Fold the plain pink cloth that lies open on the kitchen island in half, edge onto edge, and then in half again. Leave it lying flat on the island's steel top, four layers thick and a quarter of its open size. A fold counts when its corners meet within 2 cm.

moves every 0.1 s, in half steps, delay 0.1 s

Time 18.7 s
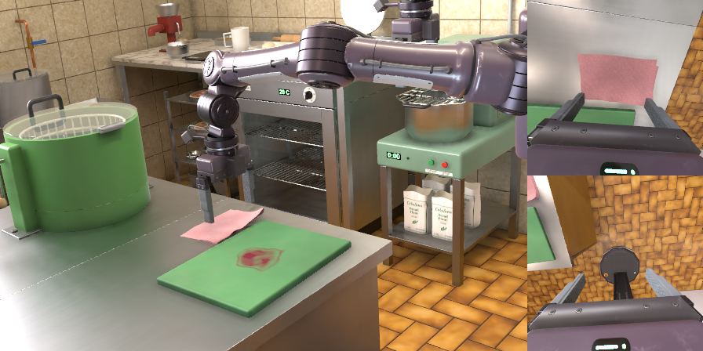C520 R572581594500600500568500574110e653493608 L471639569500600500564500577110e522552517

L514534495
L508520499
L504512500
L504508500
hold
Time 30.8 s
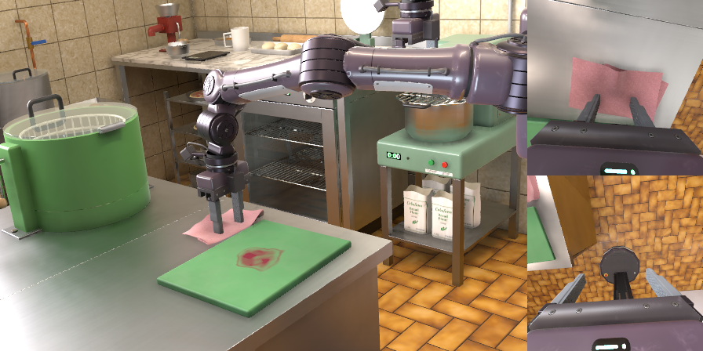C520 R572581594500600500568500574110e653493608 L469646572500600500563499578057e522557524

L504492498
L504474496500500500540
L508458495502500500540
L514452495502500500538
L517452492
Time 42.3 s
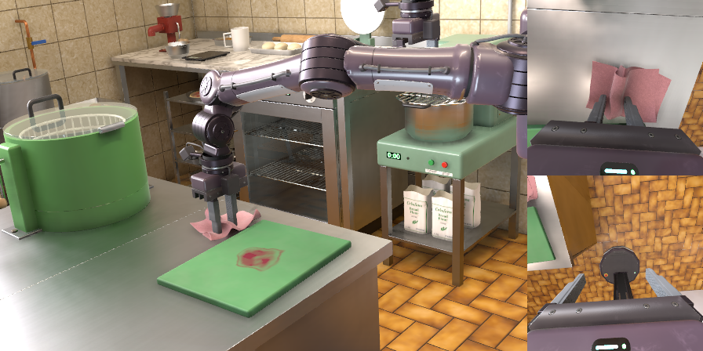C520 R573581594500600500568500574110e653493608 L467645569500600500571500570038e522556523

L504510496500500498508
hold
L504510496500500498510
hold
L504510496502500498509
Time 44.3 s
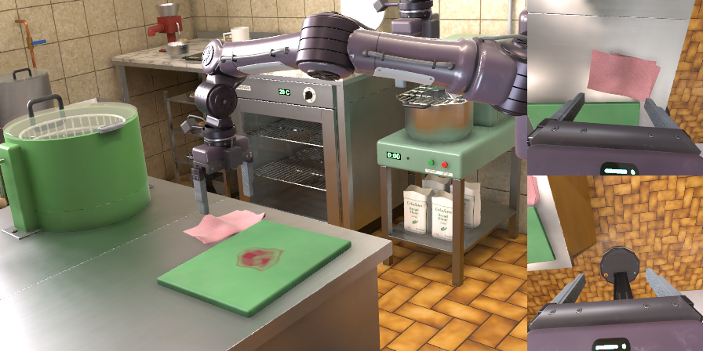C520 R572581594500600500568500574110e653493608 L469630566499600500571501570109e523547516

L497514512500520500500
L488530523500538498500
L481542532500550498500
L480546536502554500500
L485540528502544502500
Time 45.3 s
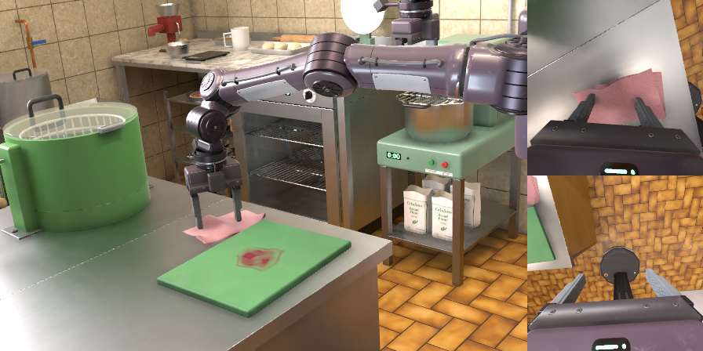C520 R572581594500600500568500574110e653493608 L463645575500600500596500528072e526558535

L506510497
hold
hold
L506510495500500498507
hold
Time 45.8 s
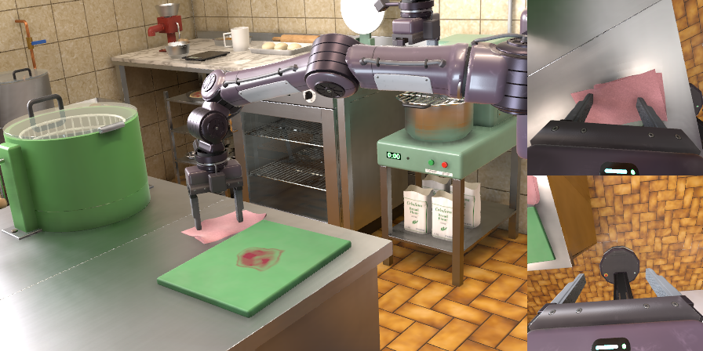C520 R573581594500600500568500574110e653493608 L463645576500600500596500528084e526559536

L506506495
L506496495
L508484495500498498525
L511468491500492500500
L515458486502484500500
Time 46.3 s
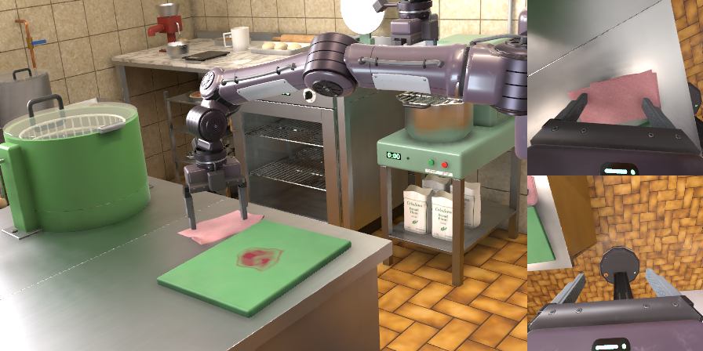C520 R572581595500600500568500574110e653493608 L463643575500600500595500531110e525556533

L524454475500468500500
L533456468500454500500e488468441
L531460469500452500500e492470441
L525468471500458500500
L516482484498476500500
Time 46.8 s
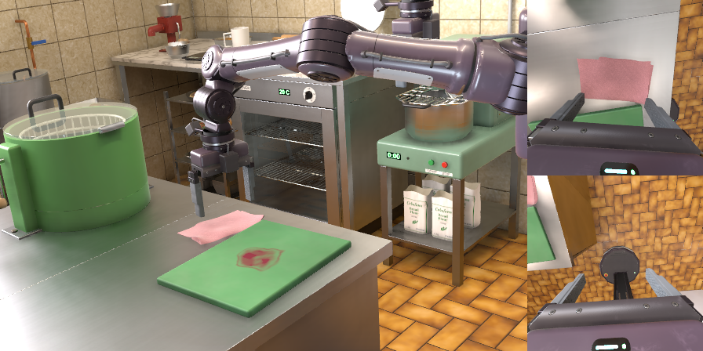C520 R572581594500600500568500574110e653493608 L469632568500600500577500563110e523548517

L510494497498492500500
hold
L504498500
hold
hold
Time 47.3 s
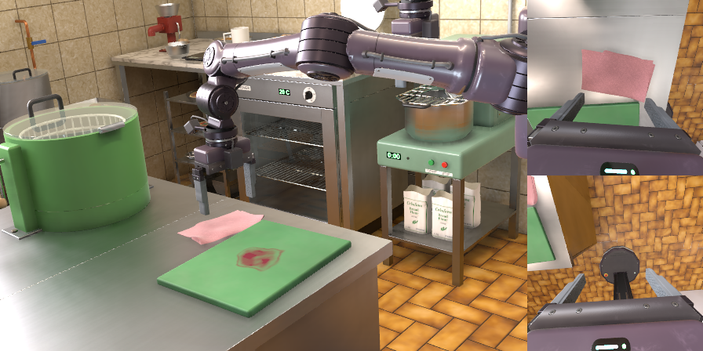C520 R572581595500600500568500574110e653493608 L470631567500600499575501566110e523547516

L504498498
L504498496
hold
hold
hold
L498528502500506500460
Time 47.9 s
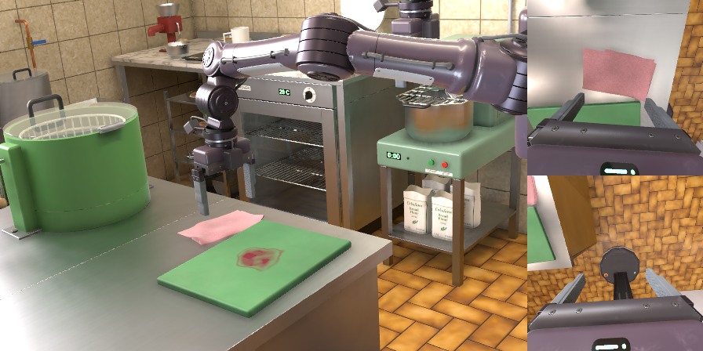C520 R572581594500600500568500574110e653493608 L470631567500600499575501566110e523547516

L492556503500510500460
L492560503500510500460
L496548502500508500460
L502534500500504502466
L504518500
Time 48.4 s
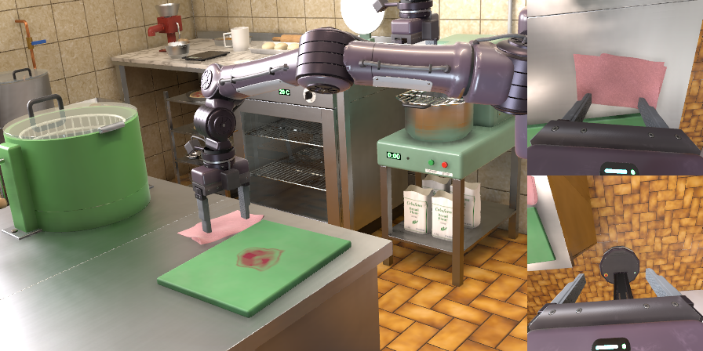C520 R572581595500600500568500574110e653493608 L468644567500600499580500560071e522555519

L504510500
L504510500
hold
L502510498
L500510500500498498500
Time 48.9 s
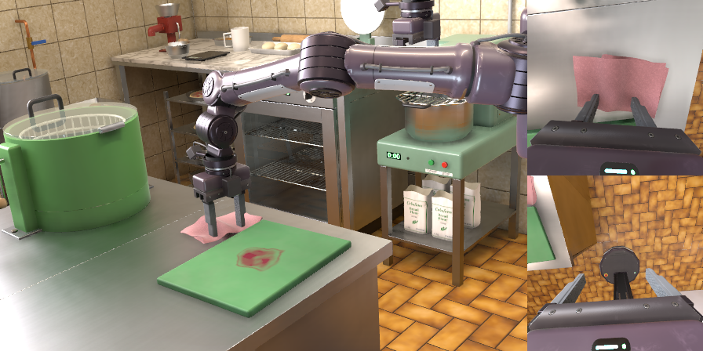C520 R573581594500600500568500574110e653493608 L468646567499600500580501560058e522555520

L498510502500494500500
L496510504498492500500
L495510507500492500500
L497510506500492500500
L498510504500492500490
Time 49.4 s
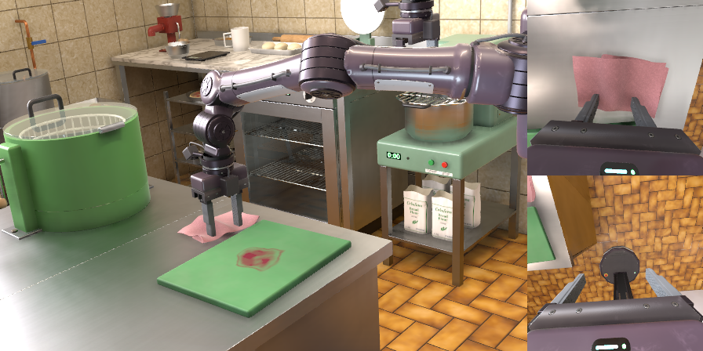C520 R573581594500600500568500574110e653493608 L466646569499600500576500565058e522557523

L500510502500496498490
L502510500498500498490
L502510500498500500500
L504510498
hold
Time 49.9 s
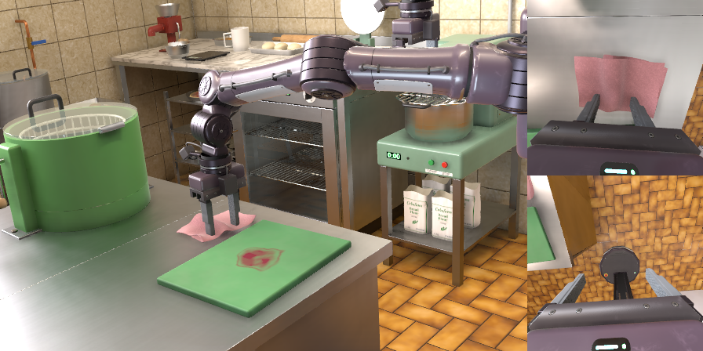C520 R572581594500600500568500574110e653493608 L465646570499600500574501567048e523557525

L506510497500500498493
hold
L506512497500500500493
hold
hold
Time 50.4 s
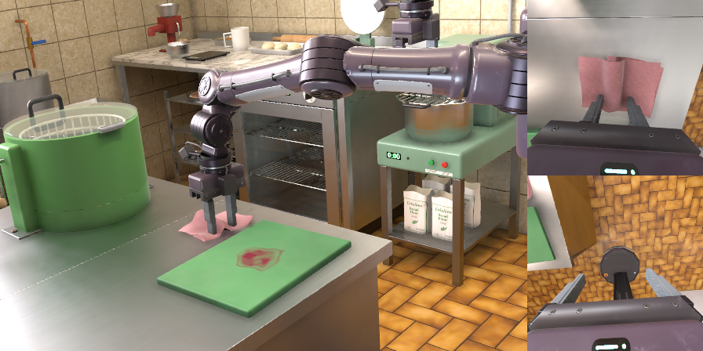C520 R573581594500600500568500574110e653493608 L465646570499600500574501567042e523557524

hold
L506512497498500498490
L506512497498500498490
hold
hold
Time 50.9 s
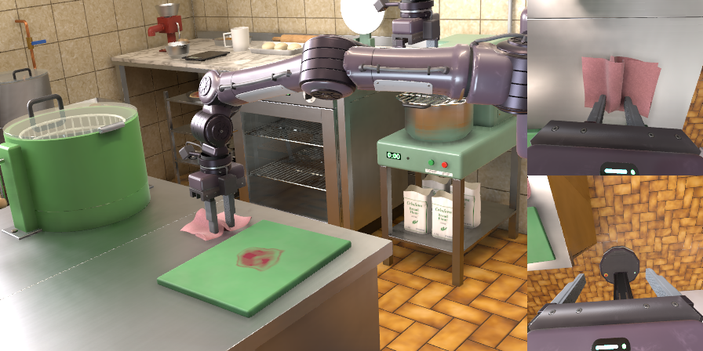C520 R573581594500600500568500574110e653493608 L465646570499600500574501567032e523557525

L506512497500500498492
hold
hold
hold
L508512497
hold
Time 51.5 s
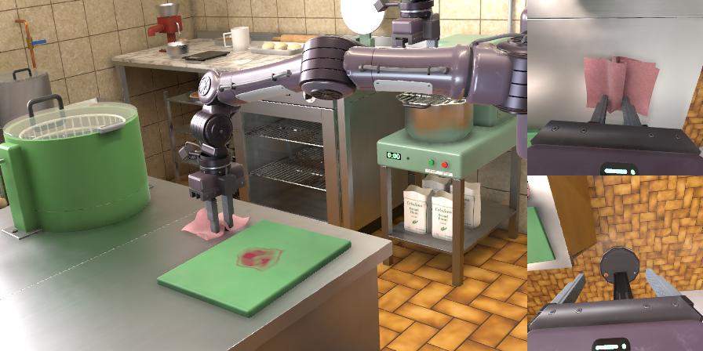C520 R573581594500600500568500574110e653493608 L465646570499600500574501567025e523557525

hold
hold
L508510497500500498494
hold
L508508497
L508508497500500498490
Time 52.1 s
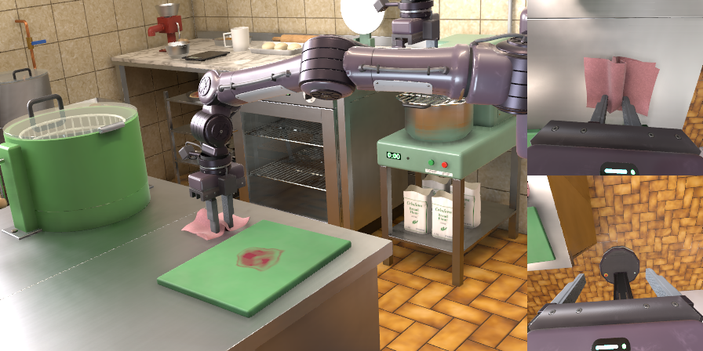C520 R572581594500600500568500574110e653493608 L465645570499600500574501567022e523557524

hold
L508508499500500498497
hold
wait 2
L508500499
L508494499500500498494
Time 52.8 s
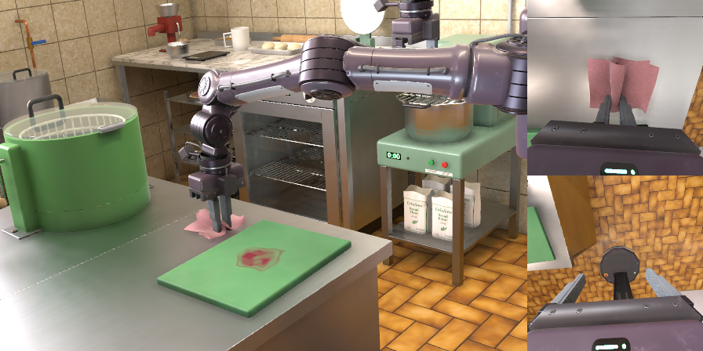C520 R572581594500600500568500574110e653493608 L465645569499600500574501567015e523557524

L506492497
L504490498500500500500
hold
L506494499
L506498499500500500495
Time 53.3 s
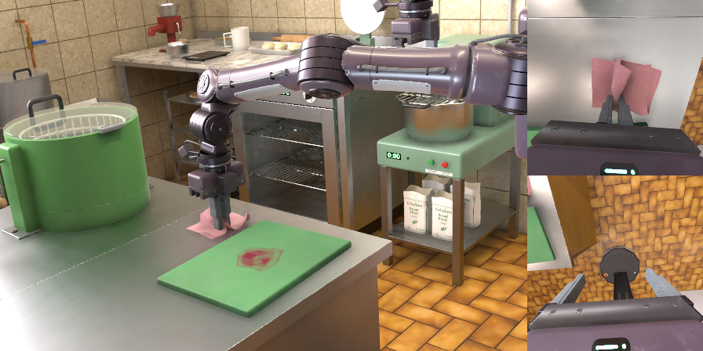C520 R572581594500600500568500574110e653493608 L465644569500600500574500567009e523556524

L504498500500500500495
hold
hold
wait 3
L506498501
hold
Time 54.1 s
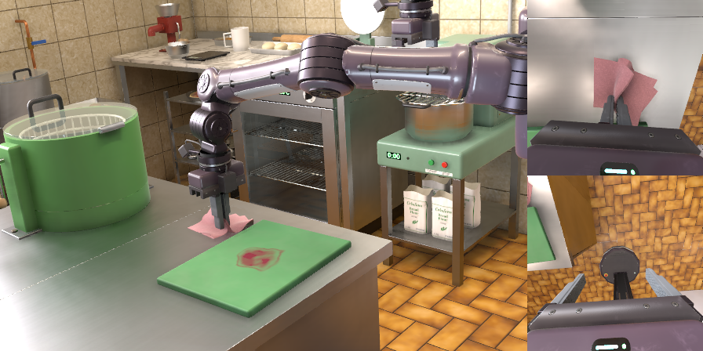C520 R572581594500600500568500574110e653493608 L466644570500600500574500567004e523556524

hold
hold
L504498500500500500510
L504500500500500500506
hold
hold
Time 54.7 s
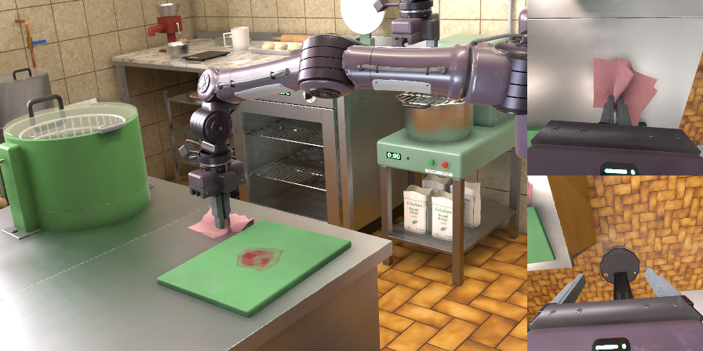C520 R572581594500600500568500574110e653493608 L466644570500600500574500567004e523556525

hold
hold
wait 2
L504496498500500502517
hold
hold
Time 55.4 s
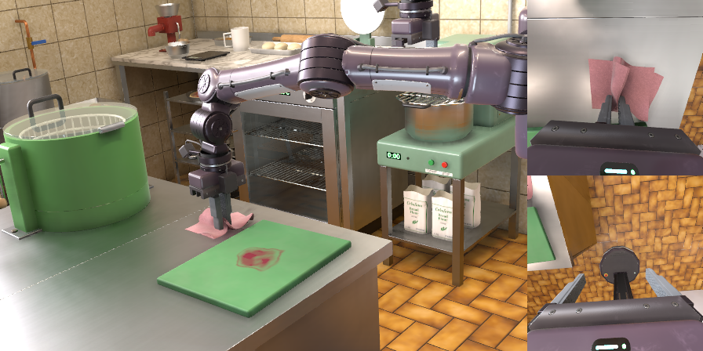C520 R572581594500600500568500574110e653493608 L466644570499600500574501567011e523556524

hold
hold
hold
L502498504
L495496511500504500500
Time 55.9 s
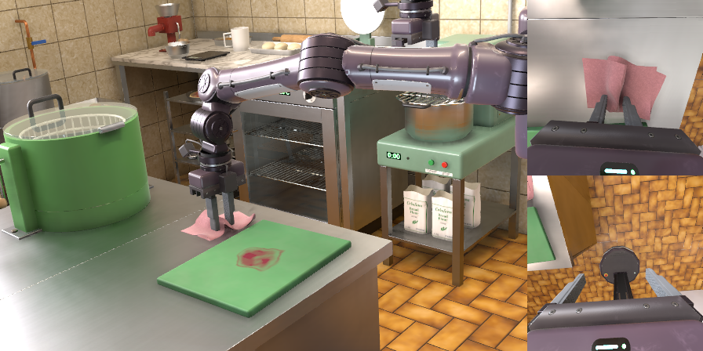C520 R572581594500600500568500574110e653493608 L465644570499600500574500567028e523556524

L490494515500506500500
L490494515500506500500
L495494513
L500494504500502500500
L504496498
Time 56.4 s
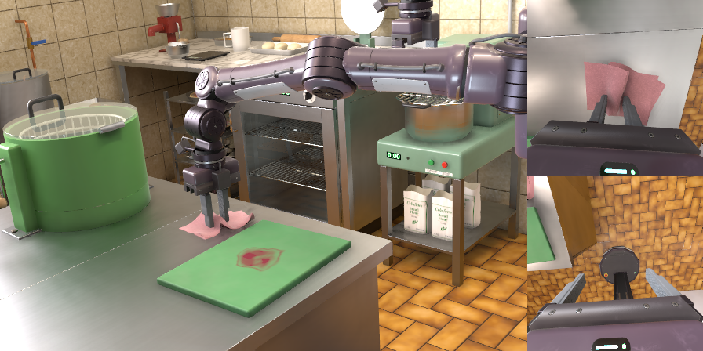C520 R572581595500600500568500574110e653493608 L462643574500600500577500564028e526559535

hold
hold
hold
hold
L510498497
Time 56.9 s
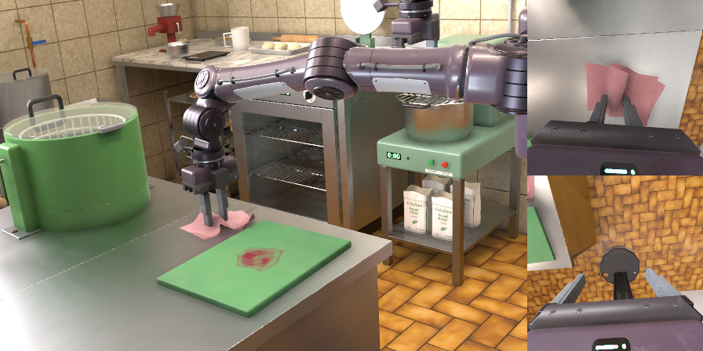C520 R572581594500600500568500574110e653493608 L462643574500600500577500564028e526559535

L510498497
hold
hold
hold
L508506497500514500500
L508514497502526498500
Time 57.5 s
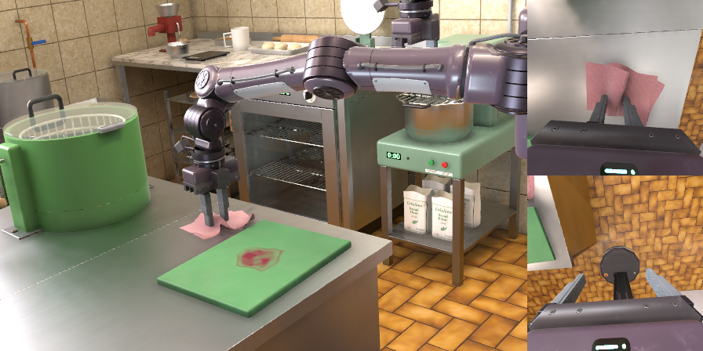C520 R572581594500600500568500574110e653493608 L462643573500600500578500563028e525559534

L506514497502518498500
L506512497500506500508
L508510497
hold
hold
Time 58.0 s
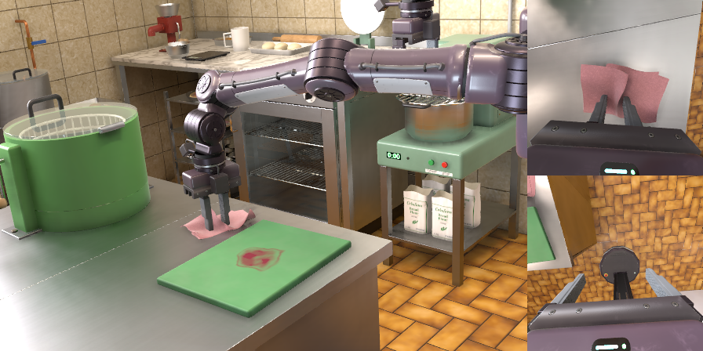C520 R573581594500600500568500574110e653493608 L463646573500600500584499554028e526560535

hold
hold
hold
hold
L506510497500500500509
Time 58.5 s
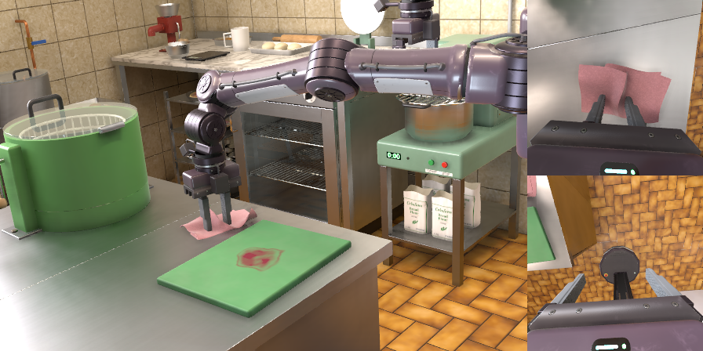C520 R573581594500600500568500574110e653493608 L463646573500600500584500554035e526560535

hold
L506510495500500498510
Le503502506
L506510497500500498510
hold
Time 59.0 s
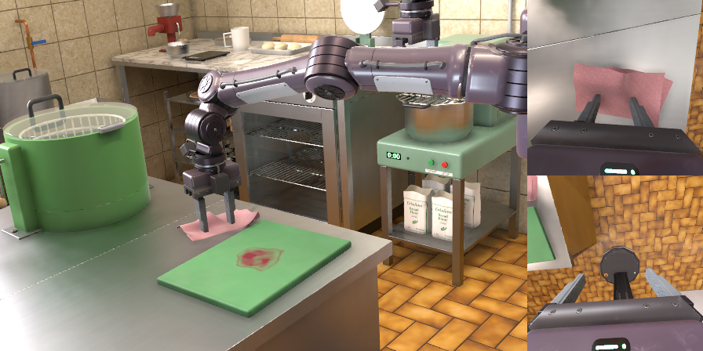C520 R573581595500600500568500574110e653493608 L463646574500600500585500553062e526559534

L506506495
L506492495
L506476495502498498540
L511460493502496500540
L519454488500496502534
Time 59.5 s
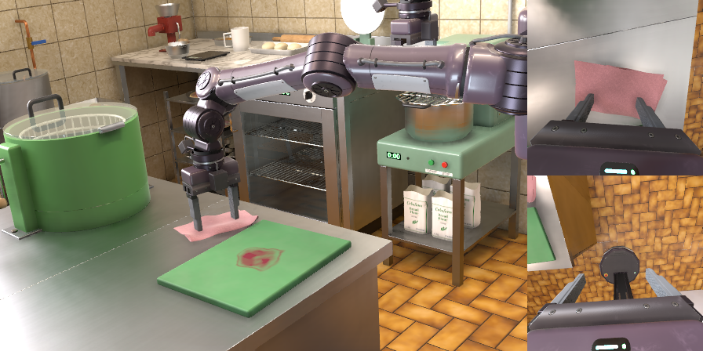C520 R572581595500600500568500574110e653493608 L463642573501600501584499554091e525556531

L528456483498494502500
L534460476498490500500
L532466477500490500500
L526474481500492500500
L517486488
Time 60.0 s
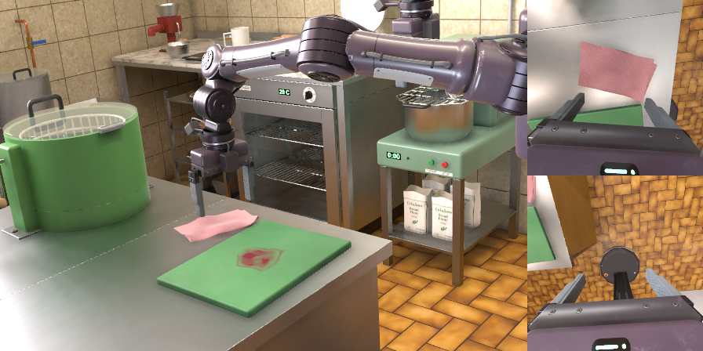C520 R572581594500600500568500574110e653493608 L470632567500600500580500560110e523547517

L508494497
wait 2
L504498500
hold
L502498500
hold
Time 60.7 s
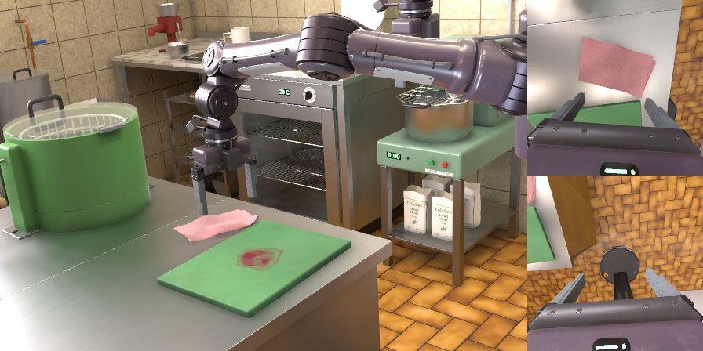C520 R572581594500600500568500574110e653493608 L470631567500600500579500561110e523547516

L502498500
hold
hold
L494526501500512500460
L482552502500522500460
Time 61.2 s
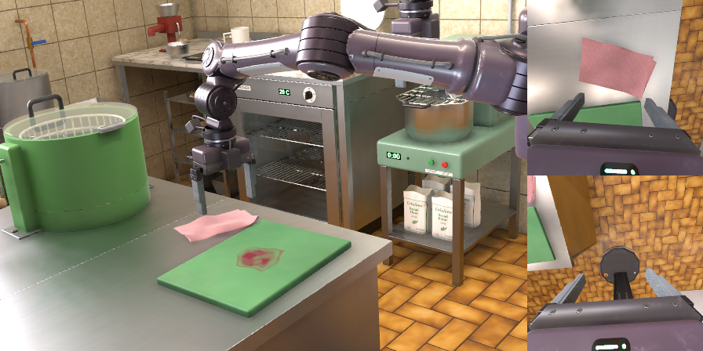C520 R572581594500600500568500574110e653493608 L469633567500600500582500558110e523548518

L482558502500522500460
L486550501500518502500
L496534500500510502460
L502518498500502502460
L504510500500500502460
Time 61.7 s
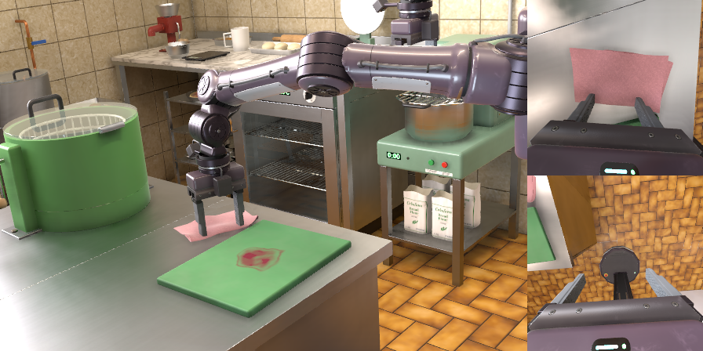C520 R572581594500600500568500574110e653493608 L465646568500600500588500547068e522555523

L504508500500500500490
L504508498500500500490
L504508498500500500490
L506508497500500498490
L506508497498500498490
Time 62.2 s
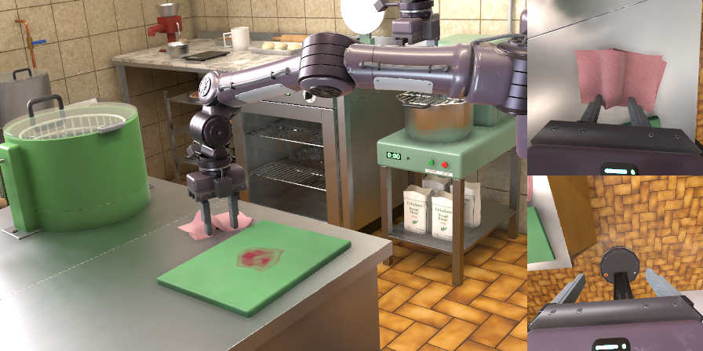C520 R572581594500600500568500574110e653493608 L465646568499600501589500546045e522556523

L506508497498500500490
L506508497498500500490
hold
hold
hold
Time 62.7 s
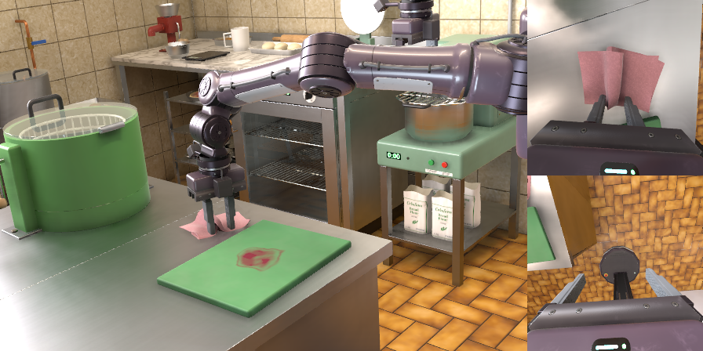C520 R572581594500600500568500574110e653493608 L465646568499600500589501546021e523556523

hold
L506508495500500498492
hold
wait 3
L508508497498498498496
L508508497498498498509
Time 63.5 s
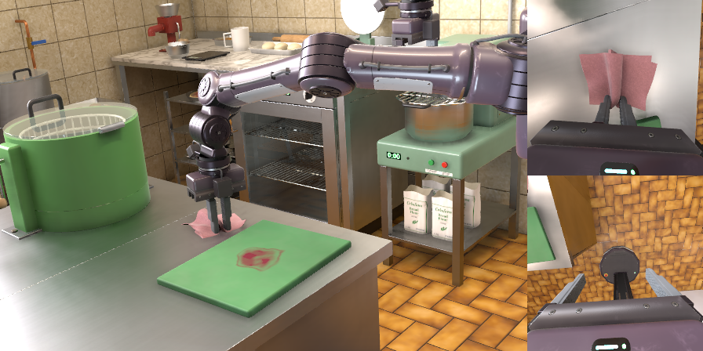C520 R572581594500600500568500574110e653493608 L465646568499600501589500546015e523556523

hold
hold
hold
L504498500500500500500
hold
hold
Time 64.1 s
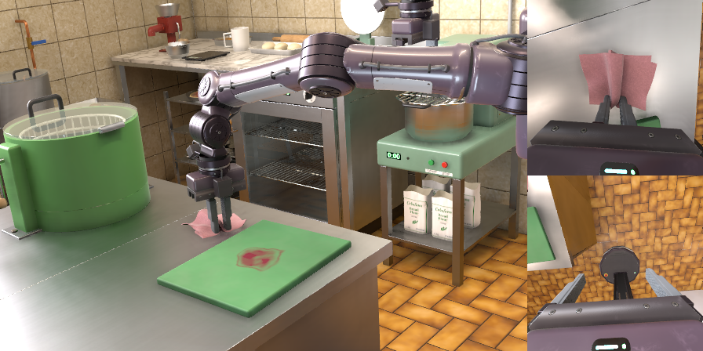C520 R572581594500600500568500574110e653493608 L465645568499600500588500547016e523556523

hold
hold
L504502498
L506506497
L506506497
L506508497498500498510
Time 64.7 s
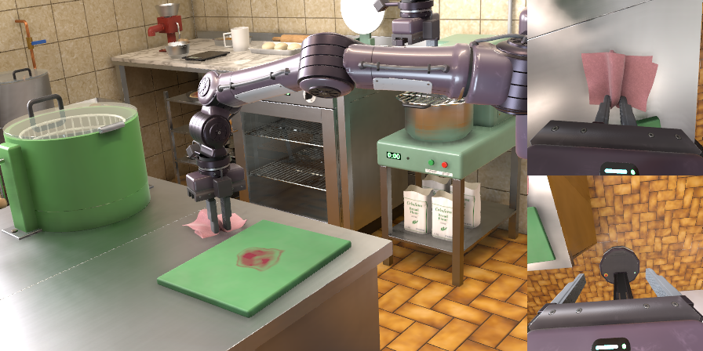C520 R573581594500600500568500574110e653493608 L465646568499600501588500547016e522556523

hold
L506510497
hold
hold
hold
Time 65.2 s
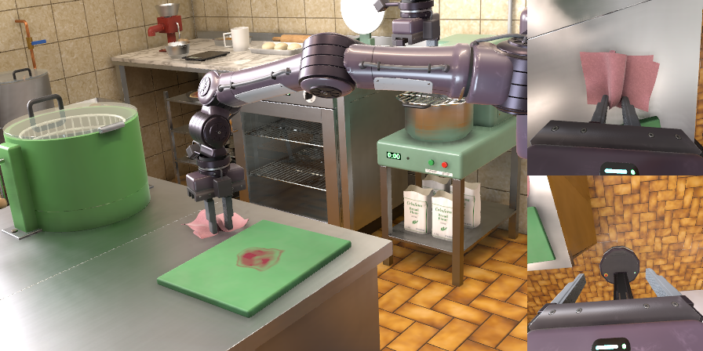C520 R573581594500600500568500574110e653493608 L465646568500600500588500547026e523556524

L504510498500500500510
hold
L506510495498500498511
hold
L506510497498500500510
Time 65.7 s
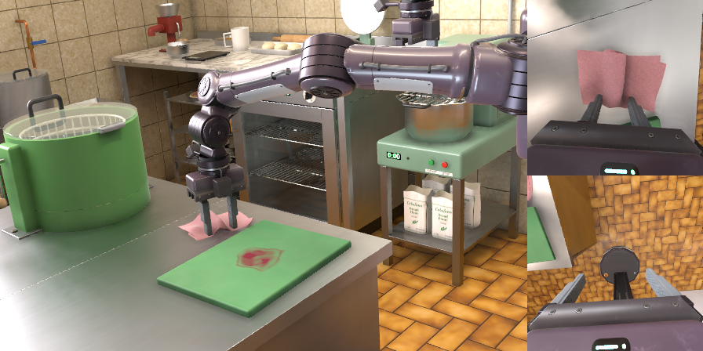C520 R572581594500600500568500574110e653493608 L465646568500600500588500547046e523556524

L506510497500500500500
L506510497500500498511
hold
L506508497
L506498497
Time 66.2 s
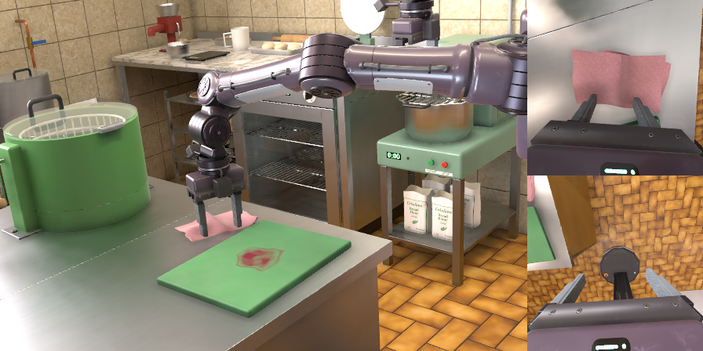C520 R573581594500600500568500574110e653493608 L465646568500600500588500547066e523556524

L506486497
L504476498
L506470499
L506478499
hold
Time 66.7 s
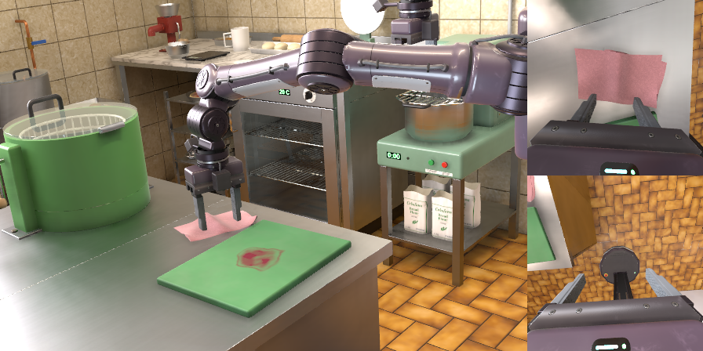C520 R572581594500600500568500574110e653493608 L465641568500600500588500547067e523554523

hold
L504500500500500500461
hold
hold
hold
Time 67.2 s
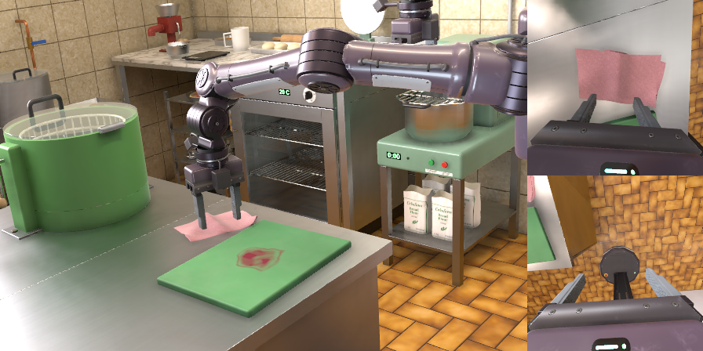C520 R572581594500600500568500574110e653493608 L465641568500600500588500547067e523554523

hold
hold
hold
hold
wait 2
L508508497
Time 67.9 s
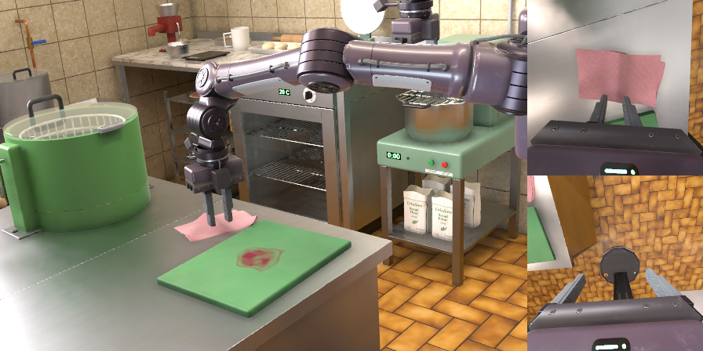C520 R572581594500600500568500574110e653493608 L465641568500600500588500547028e523554523

L508520497
L506522497
L504516498
L504512498
L504508500
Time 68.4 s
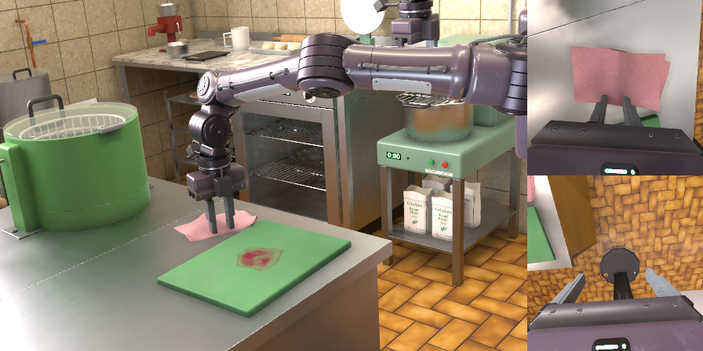C520 R572581594500600500568500574110e653493608 L465646568500600500588500547028e522556523

L504508498
hold
L504508498498500500493
hold
hold
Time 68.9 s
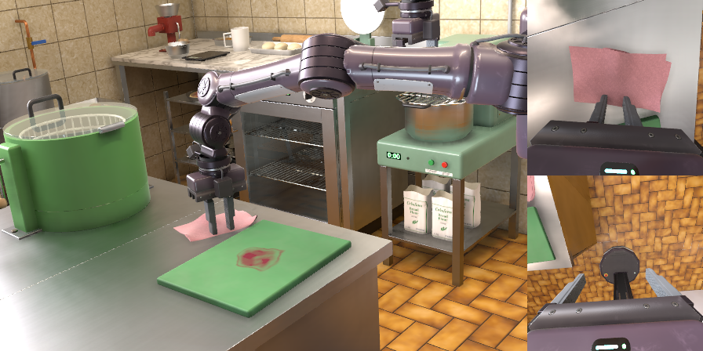C520 R572581594500600500568500574110e653493608 L465646568500600500588500547028e522556523

L506508497500500500504
hold
hold
hold
hold
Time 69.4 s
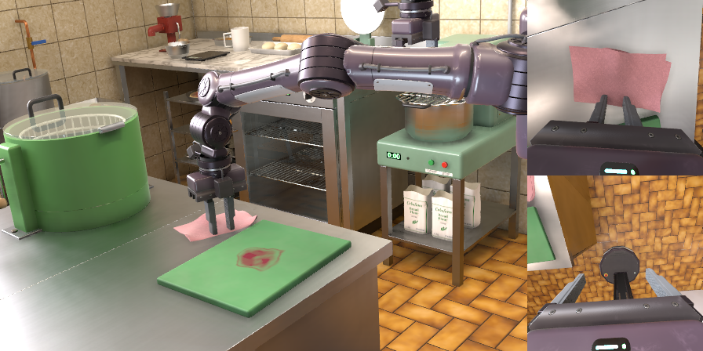C520 R572581594500600500568500574110e653493608 L465646568500600501588500547022e522556522

L504508498498502500490
L504508498498502500490
L504508498498500500490
hold
hold
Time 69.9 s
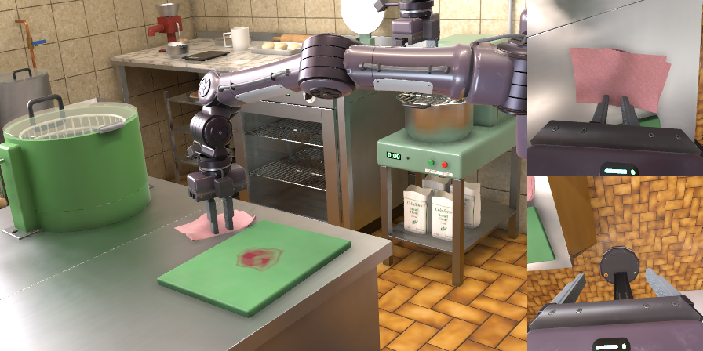C520 R572581594500600500568500574110e653493608 L465646568499600500588500547022e522556523

hold
hold
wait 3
L504500498
L504492498
L506482497500500500503
